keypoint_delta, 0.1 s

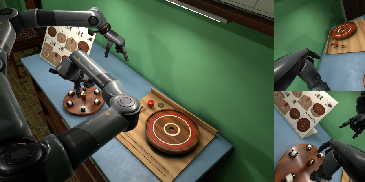R -227 687 797, -2 100 1, 41 0 91, 46, tips 17 3 124, 27 88 125, 6 44 73, -13 40 65. L -77 584 949, 0 100 0, -99 0 14, 65, tips 17 9 123, 29 -101 125, 6 -44 75, -13 -40 66. Base. Camera 776, 3 65 76, 100 -4 0

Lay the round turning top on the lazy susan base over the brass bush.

R541478474475499490501501517t500487499i501514499m500501502r500500502 L508502492503500499495500501t500500500i500500500m500501500r500499499
